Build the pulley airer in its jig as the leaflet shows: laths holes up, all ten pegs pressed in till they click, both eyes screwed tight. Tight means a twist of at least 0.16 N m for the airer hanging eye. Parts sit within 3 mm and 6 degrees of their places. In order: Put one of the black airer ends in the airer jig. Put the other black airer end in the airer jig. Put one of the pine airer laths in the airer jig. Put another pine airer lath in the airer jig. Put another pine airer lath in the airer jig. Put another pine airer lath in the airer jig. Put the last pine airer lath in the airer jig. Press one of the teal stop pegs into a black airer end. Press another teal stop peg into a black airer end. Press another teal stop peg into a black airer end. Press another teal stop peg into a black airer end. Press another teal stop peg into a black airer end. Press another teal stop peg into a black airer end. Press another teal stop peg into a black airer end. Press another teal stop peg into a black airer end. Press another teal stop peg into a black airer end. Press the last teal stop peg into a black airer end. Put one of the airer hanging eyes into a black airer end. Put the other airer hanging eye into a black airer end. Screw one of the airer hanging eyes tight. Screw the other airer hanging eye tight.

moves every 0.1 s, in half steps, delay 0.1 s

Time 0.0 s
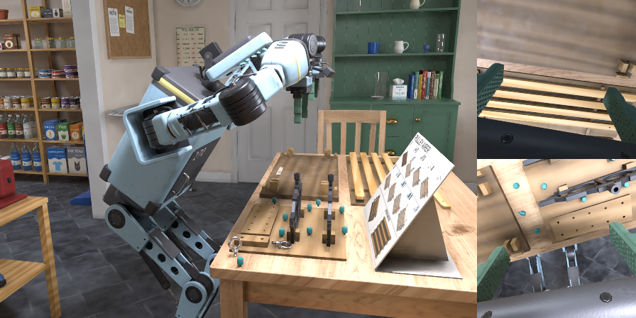C514 R546549571500600500469500405110e501528519 L578545695500600500531500595110e522507745

hold
R500502500 L500502500
Re498496499 Le500494503
R500502500e497492495 Le500486503
Re497488495 Le500480506
Re495486493 Le500480506
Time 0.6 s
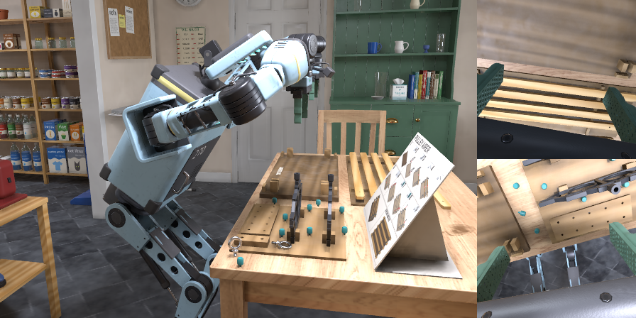C514 R546549571500600500469500405110e501527518 L578545695501600500531500595110e522505745

Re494482495 Le500478506
Re494484495 Le500478506
R500500500e495486496 L500500500e500480506
R500498500e497488497 Le500486503
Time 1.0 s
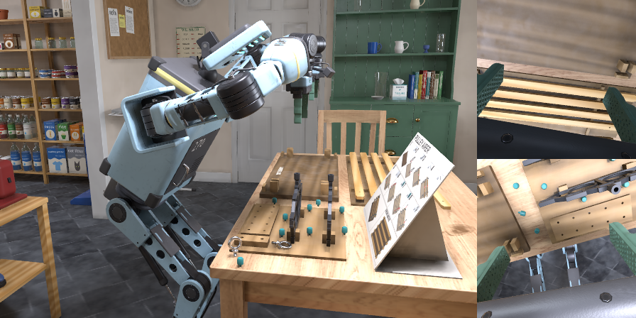C514 R546549571500600500469500405110e499523517 L578545695500600500531500595110e522499747

L500498500
L500498500
L500498500
hold
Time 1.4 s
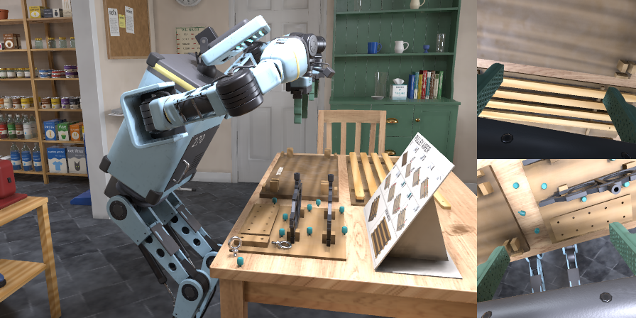C514 R546549571500600500469500405110e499523517 L578545695500600500531500595110e522499747

hold
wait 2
L499498504
L499498510500498500500
L498498514
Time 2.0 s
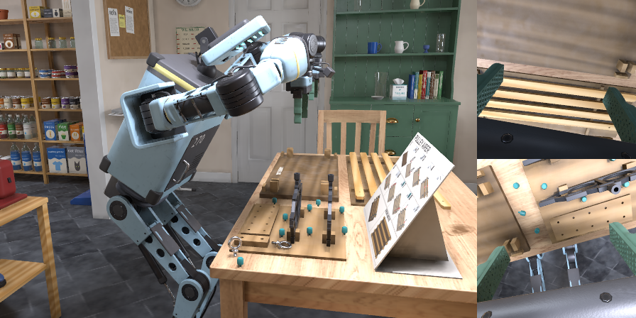C514 R546549571500600500469500405110e499522517 L578545696500600500530500595110e521499748

L498498517501496498500e488496508
L497498521500496497500e484496510
L495498524498496499500e483500514
L492498530500494500500e481504516
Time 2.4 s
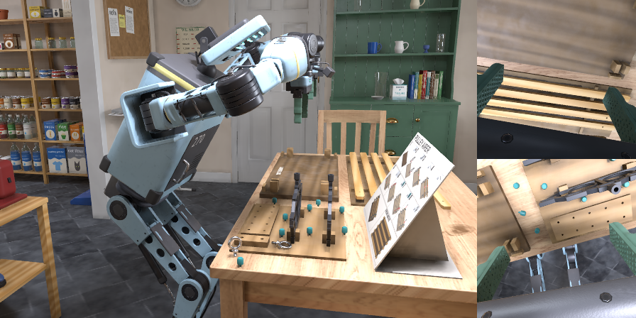C514 R546549571500600500469500405110e499522517 L578544701501600499528500596110e518499750

L492498533501494498500e478504516
L491500535498494499500e476508519
L490500536498494499500e476510522
L490502539498494499500e473510522
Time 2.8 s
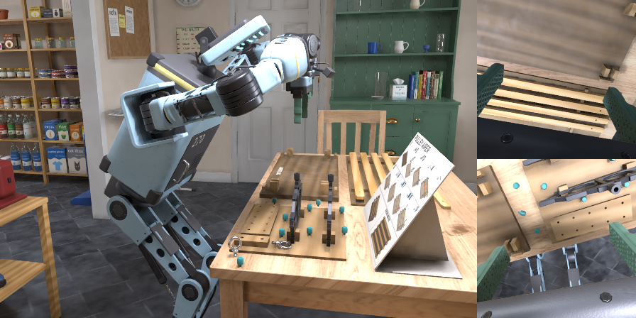C514 R546549571500600500469500405110e499522517 L576544708503600499523500597110e513501754

L487504539497494500500e473512522
L486506538497494500500e472518523
L486508538497494500500e472520523
L484512537497494500500e473524525
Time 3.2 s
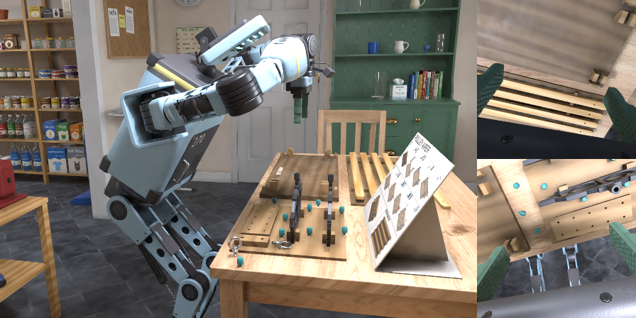C514 R546549571500600500469500405110e499522517 L573545717503600496519503598110e507505759

L484514534494494500500e475524523
L483520532493496502500e475528523
L484522528493498502500e479532521
L483522522493500502500e480532520
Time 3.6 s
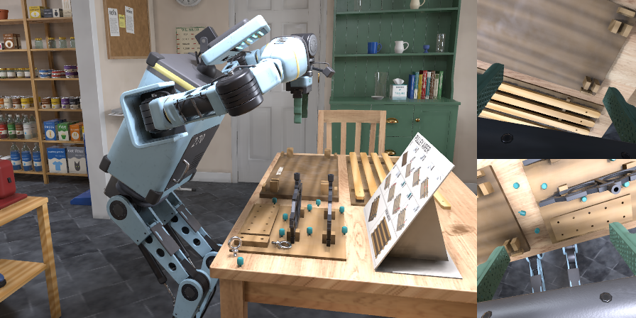C514 R546549571500600500469500405110e499522517 L569549724503600491515508598110e502511765

L484526518493500502500
L487528512493500502500
L486530507492504503500e493540515
L489530501492506503500e497544513
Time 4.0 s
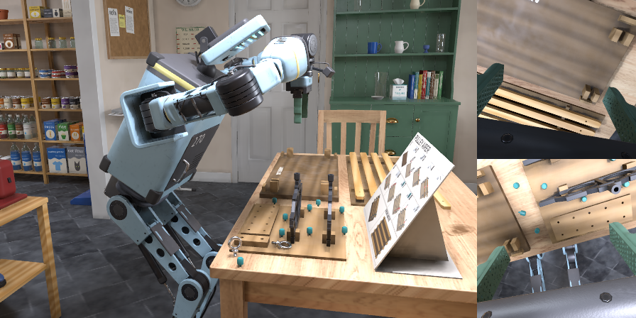C514 R546549571500600500469500405110e499522517 L566555727501599485516514598110e498519769

L491530495493506502500e502542510
L494530489493508502500e503540508
L495528485493510502500e509538505
L496526480493512502500e513540503
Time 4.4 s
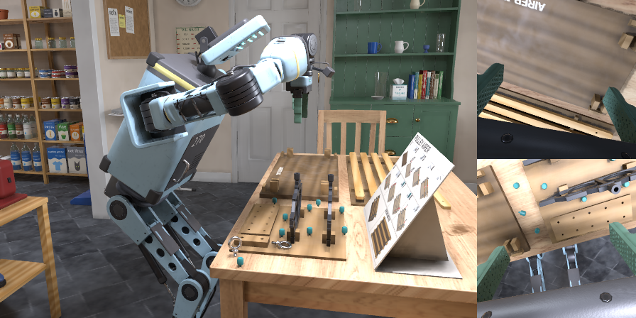C514 R546549571500600500469500405110e499522517 L564561725499598480521520596110e499526770

L498522475496514502500e517540502
L499522470496514502500e523536498
L501520469497516500500e524530497
L501516469498516499500e525522495
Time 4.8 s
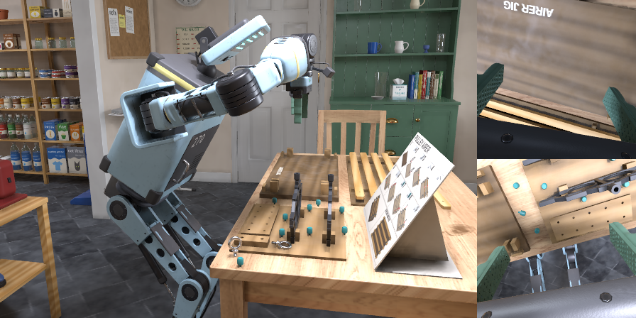C514 R546549571500600500469500405110e499522517 L564567719495597477533523592110e504536770

L500512466498516499500e525516493
L502510464500518500500e528516489
L502508464501518498500
L502504467503518497500
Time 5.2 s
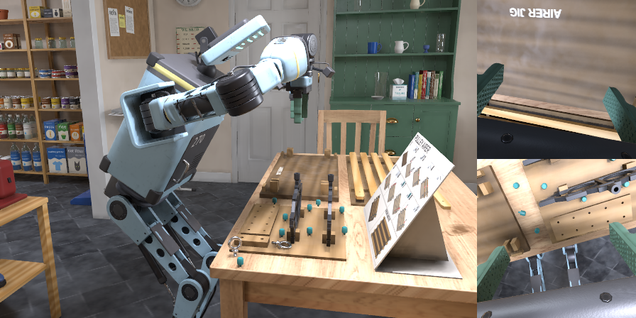C514 R546549571500600500469500405110e499522517 L564569711493597478545523586110e510540768

L502500467503518497500
L502500470504516498500
L502498473505516497500
L502496476507516495500
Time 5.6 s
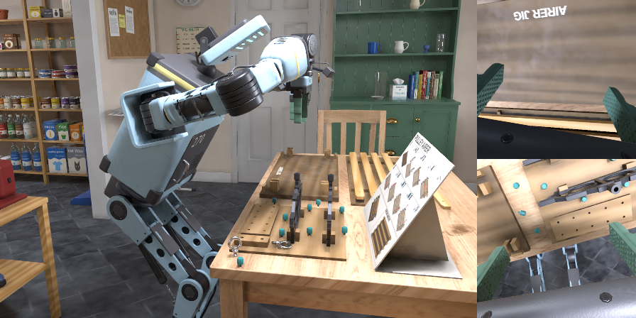C514 R546549571500600500469500405110e499522517 L565569704493598482556519581110e517543765

L502496476507514495500
L501494480507512495500
L500494482507512495500
L500494484508512497500
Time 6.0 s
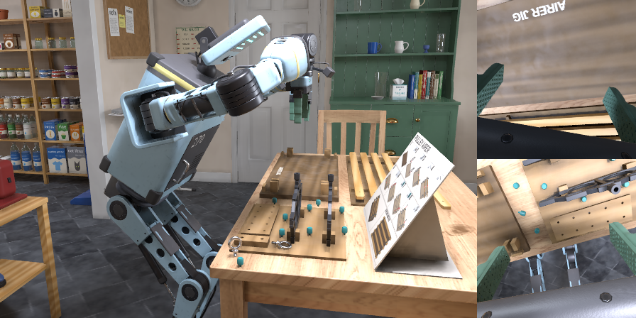C514 R546549571500600500469500405110e499522517 L565568700495599488565513575110e523545761

L500492487508510497500e514476493
L502492489507510495500
L499492492507508495500
L501496493508508497500
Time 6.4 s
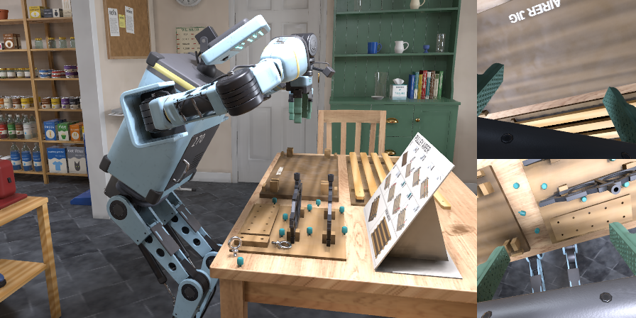C514 R546549571500600500469500405110e499522517 L565566697497600494570506571110e526542759

L502494494505506497500
L501494496505504497500
L500494497504504498500
L500496497504504498500
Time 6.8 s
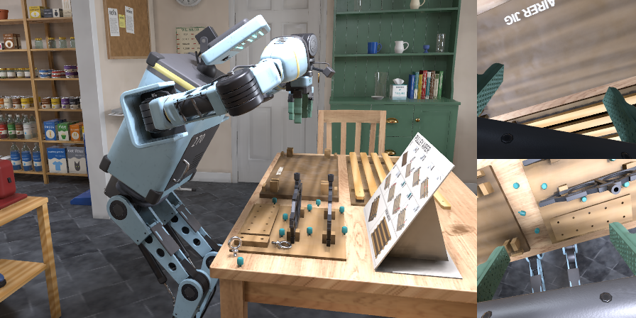C514 R546549571500600500469500405110e499522517 L565565696499600498573502568110e529542757

hold
L500498500501502498500
L500498500
hold
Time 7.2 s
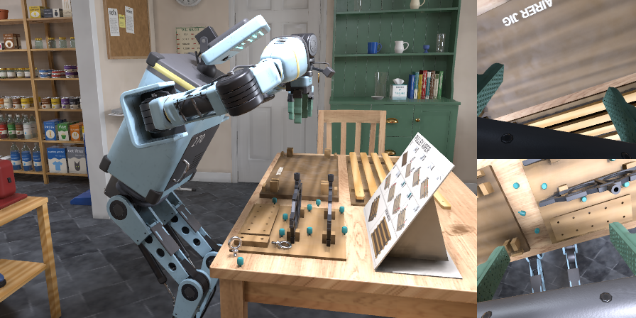C514 R546549571500600500469500405110e499522517 L565565696500600500574500567110e529542757

hold
R498490499 L500490497500500500460
R495480493e488480495 L498482493500498500460
R483490477e469472478 L496496478500492500460
R468508457e447472460 L490518457500486500460e519492482
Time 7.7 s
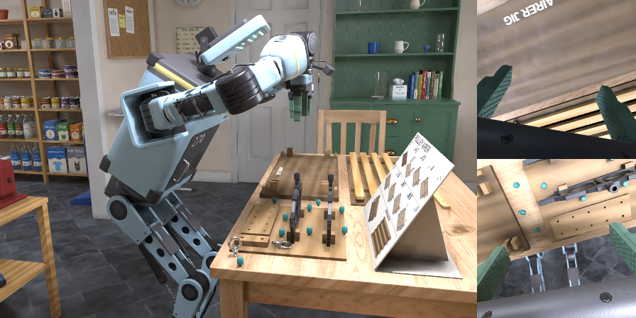C514 R545546569500600500469500405110e496519515 L565562695500600500573500568079e531541755

R456520435e428478446 L485538429500476500460
R446526422e419498438 L482546408500466500500
R440530416e419520438 L478554397500458500500
R442528418 L480556395500450500500
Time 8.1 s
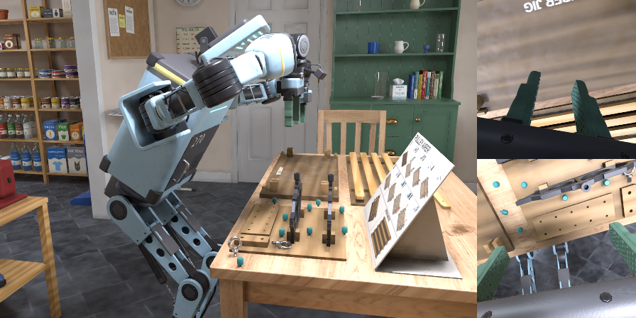C514 R536550557500600500469500405110e483517505 L562570681500600500561500579031e538542749

R442528418 L481558394499444502500
R442528418 L481556394499440502500
R440528416 L479556392498438499500
R443526416e409528471 L478556394498438499500e540524408
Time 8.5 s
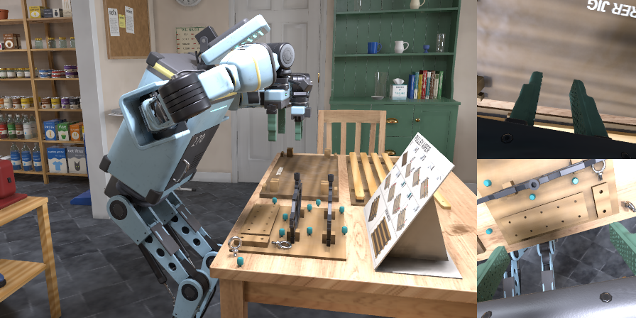C514 R522557537500600500469500405110e460526492 L557584654500600501518500598032e553549726

R444528418 L475558394500436500500e535522401
R448528426 L477556395500438500500e527530402
R459522441 L480554395498440499500
R468514457 L481554394498442499500
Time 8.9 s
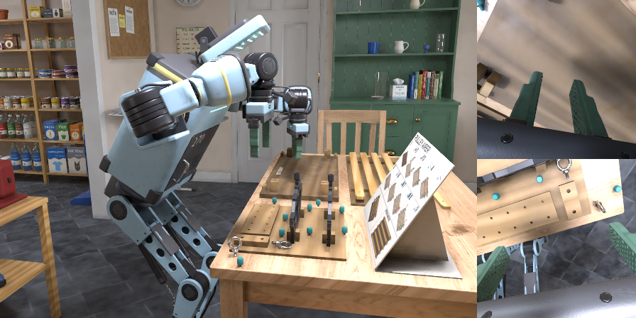C514 R510563519500600500469500405110e442532488 L552596631500600501471499596032e559555703

R484508478 L481554396498448499500
R495502493 L480556398497454500500
L483558409497462500500e488530416
L487560426498470499500
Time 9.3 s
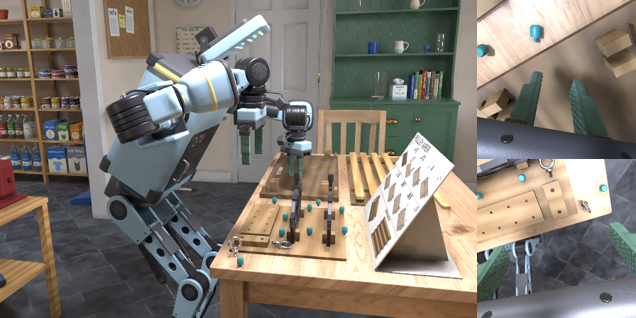C514 R507565515500600500469500405110e439533488 L547609608500600500438500578032e558563682

L492552454498484499500
L496542483500494500500
L500524497
hold
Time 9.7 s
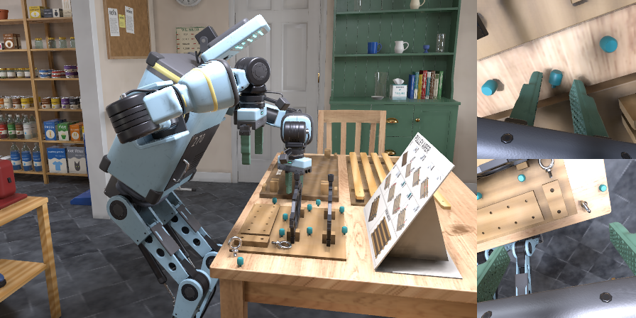C514 R507565515500600500469500405110e439533488 L546619600500600501430499571032e556568676

hold
hold
L503510503
L505522504
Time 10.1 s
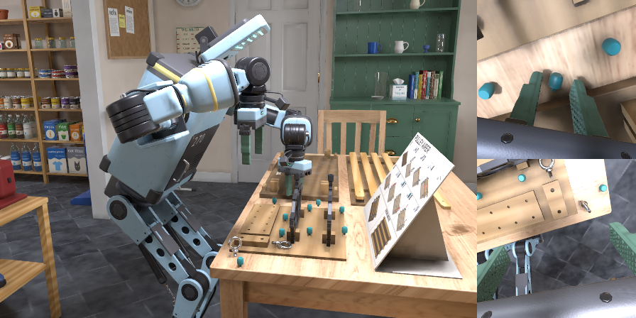C514 R507565515500600500469500405110e439533488 L546620600500600500430500571032e556568676

L503530503
L502530501
L499518502
hold
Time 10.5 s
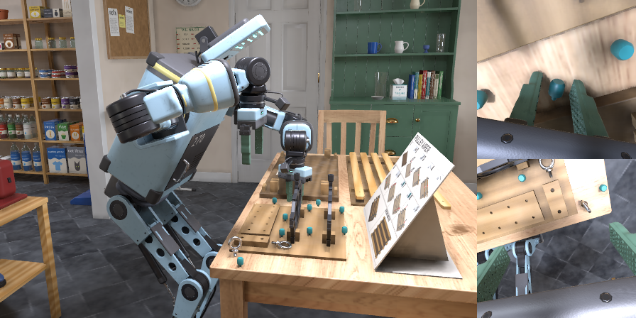C514 R507565515500600500469500405110e439533488 L546626600500600500430500571032e555571677

L500500500
L500500500500502500468
hold
hold
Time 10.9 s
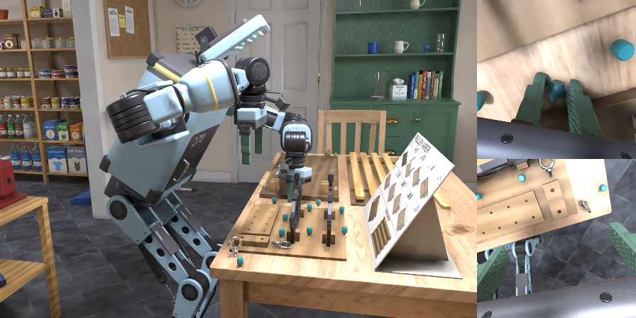C514 R507565515500600500469500405110e439533488 L546626600500600500430500572015e555571677

hold
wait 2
L500482500
L500460500
L501434498e513464498
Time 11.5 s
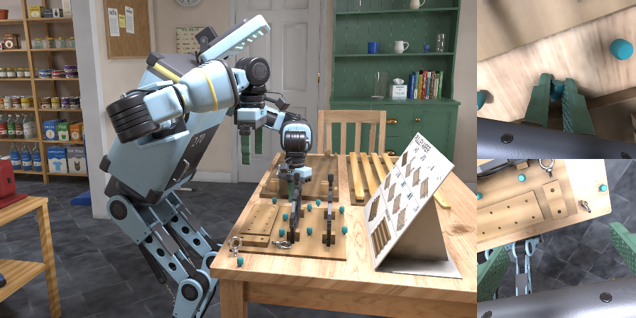C514 R507565515500600500469500405110e439533488 L546623600500600500430500572015e555569677

L501416498e514454496
L500406500e512452495
L497412500e509454492
L499430502
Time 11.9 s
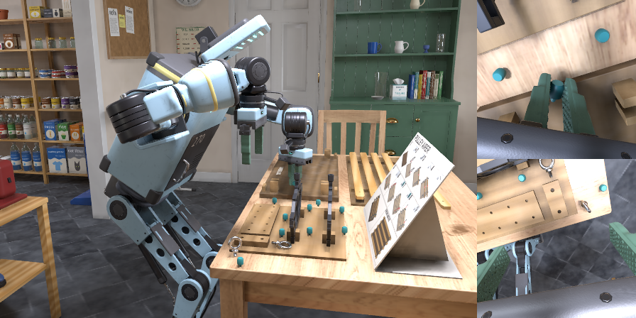C514 R507565515500600500469500405110e439533488 L546605600500600500430500572015e558559676

L500450500
L500476500
hold
hold
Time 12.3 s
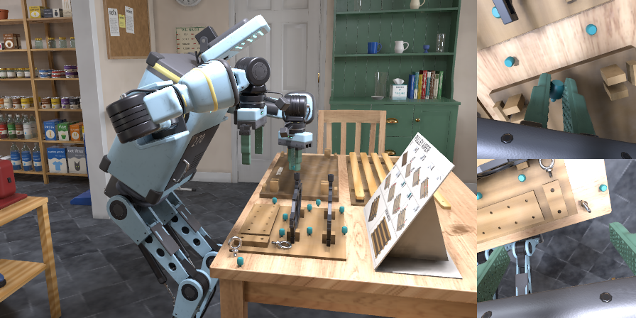C514 R507565515500600500469500405110e439533488 L546595600500600500430500572015e559555675

hold
B500499496
B501497483
B501494466
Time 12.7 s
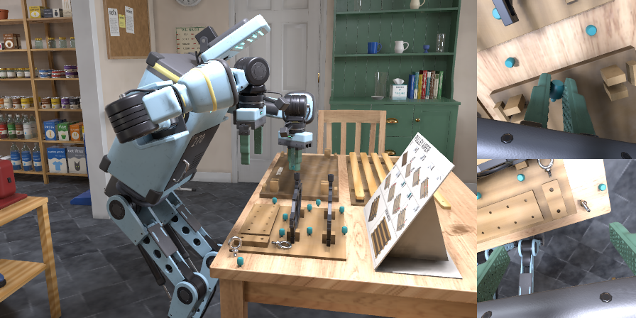C514 R504565514500600500467500406110e436533487 L546596598500600500432500573015e559556672

R500502497 B502491451
B502489441
B502489436
B502489437
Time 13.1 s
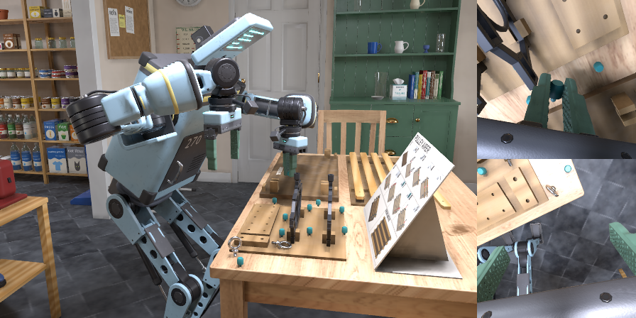C514 R482565500500600500452500412110e410533486 L537596576500600501445499584015e563556647

B502490444
B501492457
B501495473
B500498489
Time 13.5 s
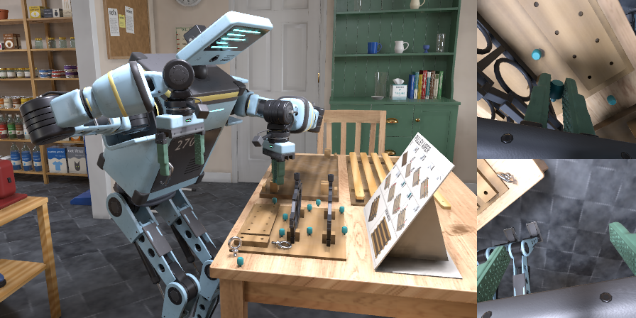C514 R462565492500600500440500420110e389533488 L527596560500600501457499590015e562556627

hold
hold
hold
hold
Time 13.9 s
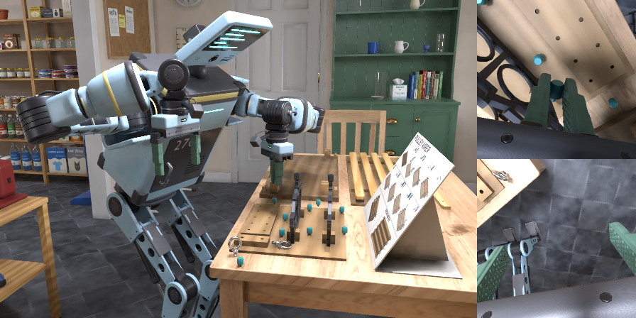C514 R462565492500600500440500420110e388533488 L527596560500600500457500590015e562556627

L497490500500502500500
L496482502500508500500e503474497
L492492503500524500500e506468502
L488506508500542500500e505484504
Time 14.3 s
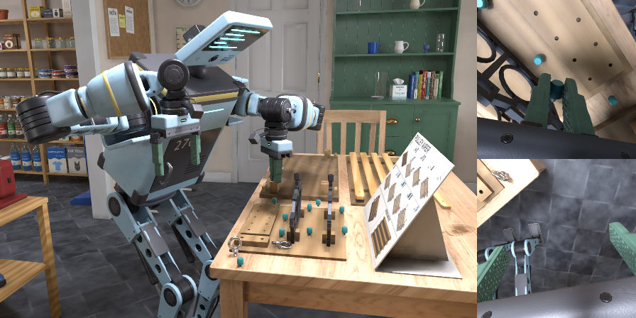C514 R462565492500600500440500420110e388533488 L526594560500600500465500594015e563551627

L485514508500560500500e502500501
L485516508500572500500e500504500
L485514508500578500500e498504499
L485514508500580500500e498502499
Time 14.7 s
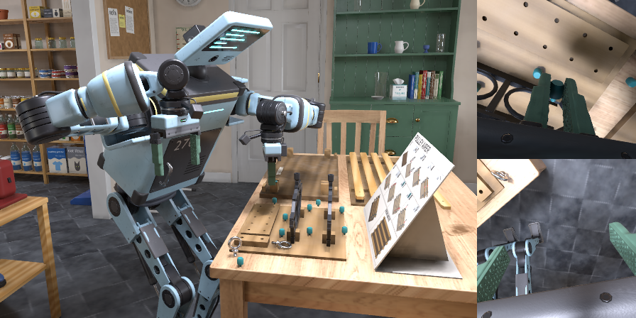C514 R462565492500600500440500420110e388533488 L522597562500600500516500599015e563552627

L488516505500580500500
L489516504500580500500
L490516505500580500500
L490516505500580500500
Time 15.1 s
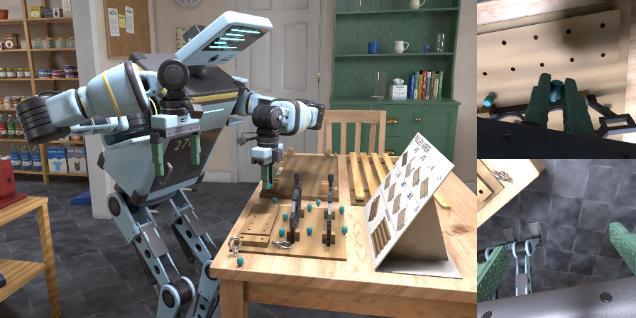C514 R462565492500600500440500420110e388533488 L520600563501600500570500571015e563553627

L492518503500580500500
L493520502500582500500e500498500
L495522503500582500500
L495522503500580500500
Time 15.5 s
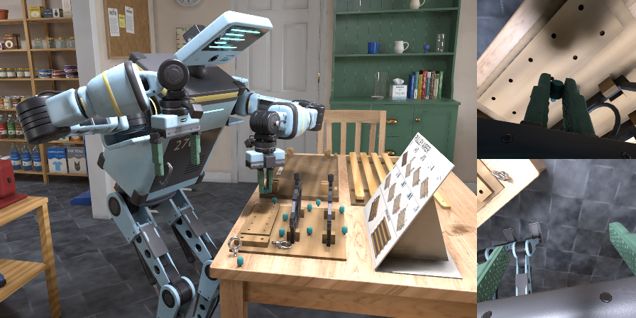C514 R462565492500600500440500420110e388533488 L518605564500600499599500517015e563553627

L496524502500572500500
L496526502500564500500
L497532503500544500500
L497540503500524500500
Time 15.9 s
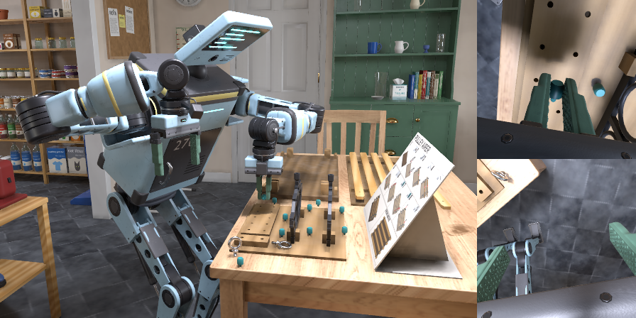C514 R462565492500600500440500420110e388533488 L517611565500600500596500470015e563556627

L499542502
L497542500500502500500
L498534499
L499526502
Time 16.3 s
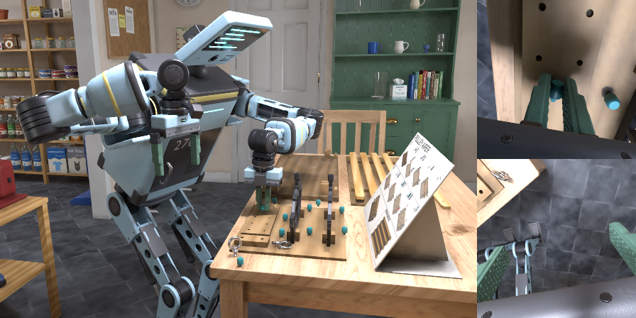C514 R462565492500600500440500420110e388533488 L517620565500600500594500466015e562561628

L500514500
L500504500
hold
hold
L500500500500500500514
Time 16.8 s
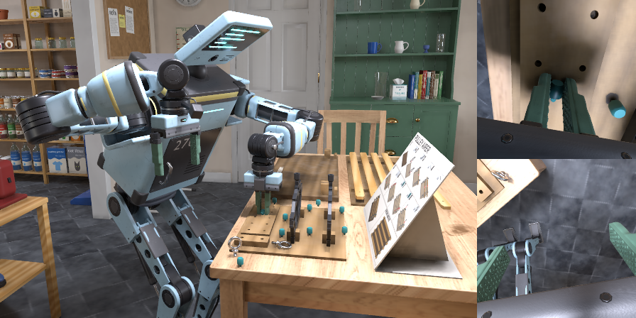C514 R462565492500600500440500420110e388533488 L516621565500600500594500466015e562562628

L500500500500500500512
hold
hold
L500490500500500500519
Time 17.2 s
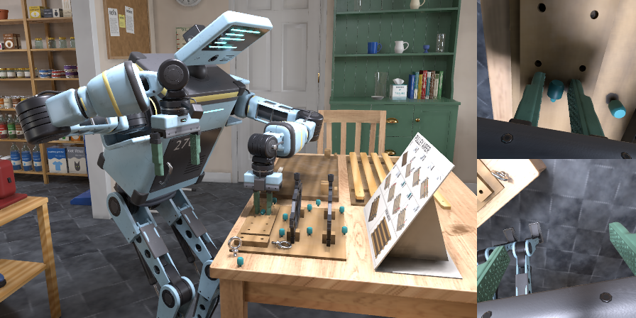C514 R462565492500600500440500420110e388533488 L516621565500600500594500466027e562562628

L500472500
L503450500
L504428498
L505412494
